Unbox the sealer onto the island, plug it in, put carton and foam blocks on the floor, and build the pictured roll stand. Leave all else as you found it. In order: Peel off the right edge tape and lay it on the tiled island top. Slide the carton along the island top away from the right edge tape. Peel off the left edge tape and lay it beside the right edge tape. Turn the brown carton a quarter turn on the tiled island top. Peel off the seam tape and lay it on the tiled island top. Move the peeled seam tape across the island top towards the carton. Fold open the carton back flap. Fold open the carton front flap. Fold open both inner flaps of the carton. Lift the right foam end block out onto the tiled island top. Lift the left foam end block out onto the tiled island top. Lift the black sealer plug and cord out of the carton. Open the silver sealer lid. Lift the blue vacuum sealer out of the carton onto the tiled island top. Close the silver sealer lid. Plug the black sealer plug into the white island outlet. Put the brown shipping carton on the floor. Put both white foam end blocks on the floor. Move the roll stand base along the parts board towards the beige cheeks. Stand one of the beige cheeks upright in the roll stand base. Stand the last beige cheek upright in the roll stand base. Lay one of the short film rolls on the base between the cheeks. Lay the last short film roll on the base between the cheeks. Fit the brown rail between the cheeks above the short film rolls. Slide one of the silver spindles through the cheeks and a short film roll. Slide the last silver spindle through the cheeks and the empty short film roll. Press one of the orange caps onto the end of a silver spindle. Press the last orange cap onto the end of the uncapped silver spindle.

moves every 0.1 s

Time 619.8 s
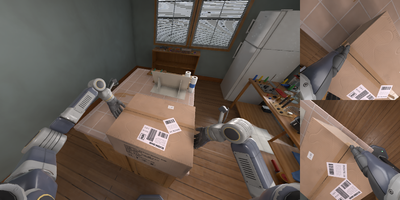C541 R546619324423543547549587502029t556604574i526643598m504653602r481645597l459623585e597622244 L466620360584545470536412468031t555396574i528355594m504345600r483355597l461378587e403592295 E500541

R492498489m496487513r499487512l500489509 L514494498i501524521
R501498489i498491508l500490508 L506493499i501522519m506521518l501506505e505501504
R507497487m497489510 L500492502i501521517r503507507e503498503
R513495486i499494505m497492507r499491507l499497503 L494489504i501518513r502507506l499497497e503495505
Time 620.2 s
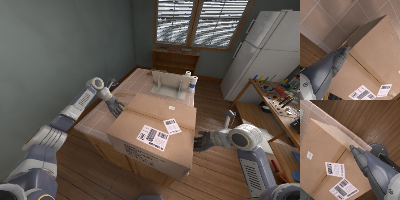C541 R549618320421538548545589502022t556604574i524635605m502646610r482637605l459614593e594625238 L463620363585541467530410468022t555396574i527364605m505354610r485363606l462386593e404590296 E500541

R518489486i500502499m499495503r499492506l500499501 L491483505i502514509m506512509r500499500l498493494
R516473487i502508492m501502498r500504496l501508494 L492468501i501509505m503506504r497492492l498493493
R509458489i502508492m503510491r501511491l501509492e542469516 L493453496i500501501m502500500r497491490
R503451490i502506494m503510491r501512490e556450515 L493447494i500496498m502500499r498494493
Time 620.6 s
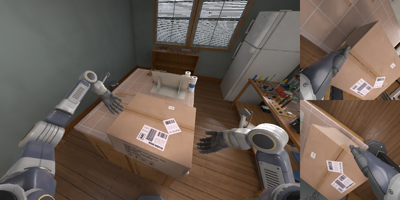C541 R554609316420535549541591502022t556604575i525639601m502644611r481635607l460618590e602619239 L458610365586537465525409467011t555396574i528376613m511364617r484360603l460378587e402585298 E500541

R501450490i501503497m502507492l500503497e550443512 L493449494i499485489m496489491
R499457491r501503497e537448507 L494458494i498484486m493486488
R498469493e523461503 L494469495i499488489m494488489r499499499
R499483496l500501499 L496483497i499495494m497493493
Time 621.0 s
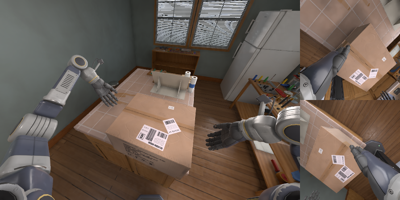C541 R554589312420535549541591501029t556604574i527643597m504653602r482645598l460623585e619596242 L455588362587536465524409466027t555396574i527358599m505350606r483355598l460377585e400576300 E500541

R500494499l500501498 L499494498
hold
hold
Rl500501499
